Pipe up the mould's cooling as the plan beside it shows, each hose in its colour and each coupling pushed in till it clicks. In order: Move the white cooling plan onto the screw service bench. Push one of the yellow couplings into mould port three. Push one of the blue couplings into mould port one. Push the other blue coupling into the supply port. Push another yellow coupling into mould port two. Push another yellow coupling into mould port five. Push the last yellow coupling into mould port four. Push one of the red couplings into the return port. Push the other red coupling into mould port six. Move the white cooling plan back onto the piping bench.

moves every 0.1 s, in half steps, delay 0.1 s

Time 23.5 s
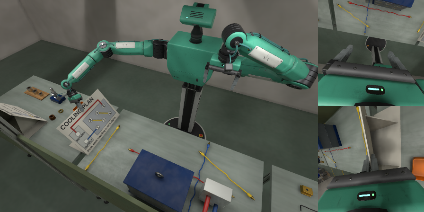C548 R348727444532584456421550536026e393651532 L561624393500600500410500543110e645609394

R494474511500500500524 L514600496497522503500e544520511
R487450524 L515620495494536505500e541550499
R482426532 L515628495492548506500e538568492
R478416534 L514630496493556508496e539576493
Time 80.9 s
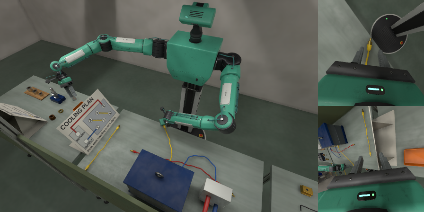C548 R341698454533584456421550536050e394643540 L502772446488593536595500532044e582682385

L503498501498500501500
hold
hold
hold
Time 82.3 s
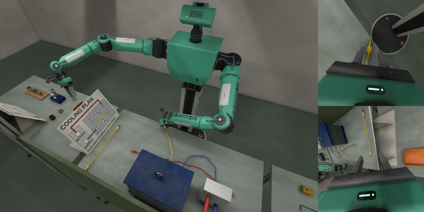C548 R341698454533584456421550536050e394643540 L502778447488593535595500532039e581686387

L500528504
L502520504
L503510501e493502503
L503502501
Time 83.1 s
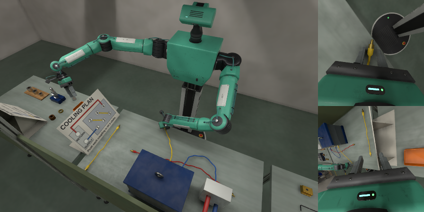C548 R341698454533584456421550536050e394643540 L502784447488593536595500532020e580689389

hold
hold
hold
L507466486
L514436467500494500500
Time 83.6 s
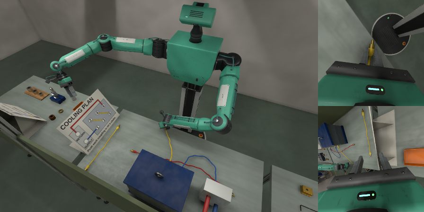C548 R341698454533584456421550536050e394643540 L502782446488593536595500532016e581687388

L523422445499472498500
L529424434500452500500
L530438431500440500500e579458475
L529454434500434500500e576468483
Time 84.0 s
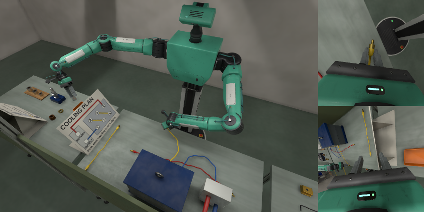C548 R341697454533584456421550536050e394643540 L507766433478593530581500559016e596677381

L529468434500432500500
L528474432500430500500
L529478429500430500500
L531480429500430500500
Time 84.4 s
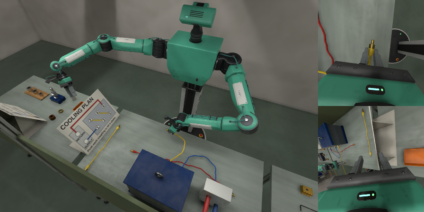C548 R341698454533584456421550536050e394643540 L513760418466593515541500591016e613675380

L533482428500432500500
L533484428500432500500e550504508
L531482429500432500500
L531482429499430498500
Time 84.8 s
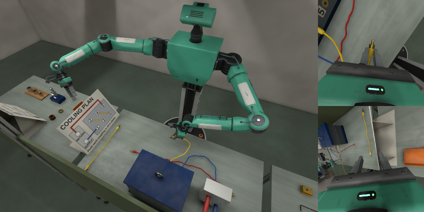C548 R341697454533584456421550536050e394643540 L519757402462593497491500600016e625676382

L531484429499430498500
L531482429500430500500
L533482428500432500500e516504506
L532484426500432500500e505498502
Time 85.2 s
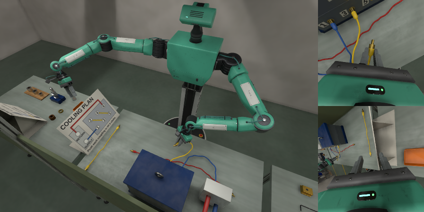C548 R341697454533584456421550536050e394643540 L526753387469593479443500582016e631678384

L529484423500432500500
L527486424499436498500
L524490417499450498500
L518494415498466501500
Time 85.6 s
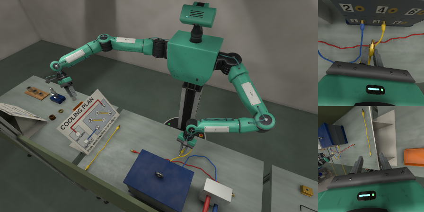C548 R341698454533584456421550536050e394643539 L531750369482593468412500548016e631679384

L506502427498484501500e489492494
L497508444
L495504469
hold
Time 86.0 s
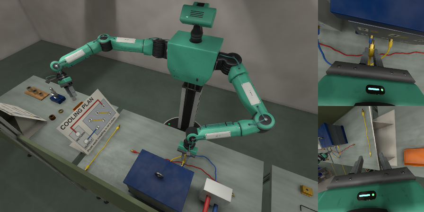C548 R341698454533584456421550536050e394643540 L531752357485593466409500542016e629678383

hold
hold
L498496492496498502500
L492494482493498503500
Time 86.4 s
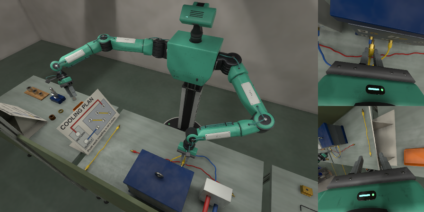C548 R341697454533584456421550536050e394643540 L531751356484592465409500541016e629678383

L492494482493498503500
L496496486
L499498489
L500498491
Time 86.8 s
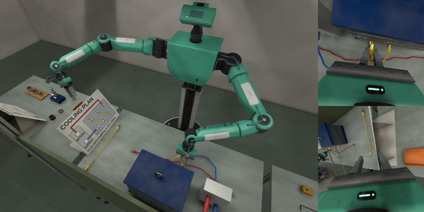C548 R341698454533584456421550536050e394643540 L529751353483591462409500540016e628678383

L498498492
L496496491
L497496493
hold
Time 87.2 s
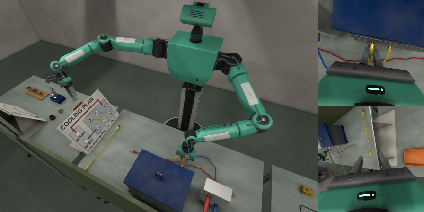C548 R341697454533584456421550536050e394643540 L528751352484591463408500540016e627678383

hold
hold
L496496491
L493496484
L491496480
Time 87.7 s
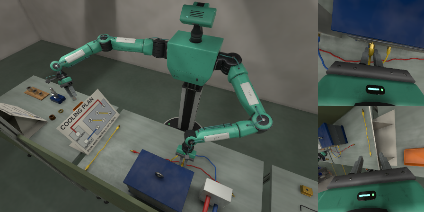C548 R341697455533584456421550536050e394643539 L528751351484591463408500540016e626678383

L492498477
L493498479
L493498479
hold
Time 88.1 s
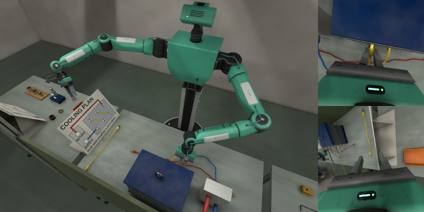C548 R341697455533584456421550536050e394643539 L528751350484592464409500540016e625678383

hold
hold
L498498490
L502498499
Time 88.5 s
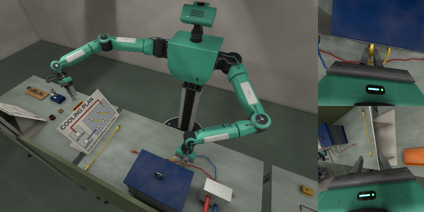C548 R341697455533584456421550536050e394643539 L528751350484592464409500541016e625678383

L502498505
L504498509
L504496509
hold
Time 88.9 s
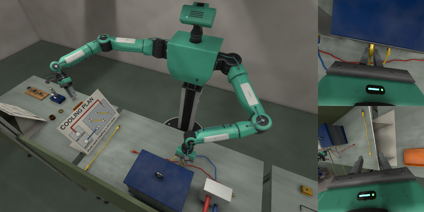C548 R341698454533584456421550537050e394643540 L528751350483591462408500540016e627679383

hold
hold
L503498503
hold
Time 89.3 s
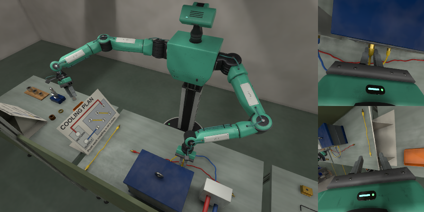C548 R341698454533584456421550536050e394643540 L528751350483591462409500540016e627679383

hold
hold
L503498501
hold
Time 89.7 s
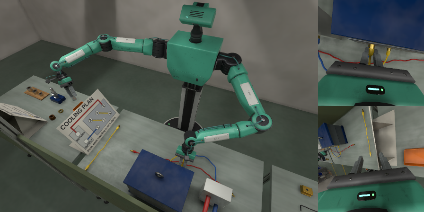C548 R341698454533584456421550536050e394643540 L528751350483591462409500541016e627679383

hold
hold
R509498505 L503498501500500500518
R537500518503500501500
R569506530507498501500 L506494504
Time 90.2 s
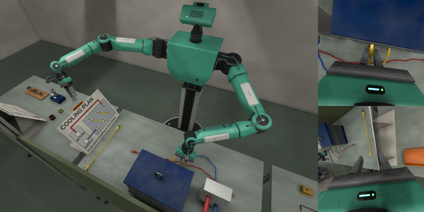C548 R342698455533584456421550537050e395643544 L528751350483591462409500541032e627679383

R598522528515496504500 L515468519
R615540511524494504500 L530442532
R619556490529492506500 L559434533502496499500
R613566473532492507503 L589442526504490498500
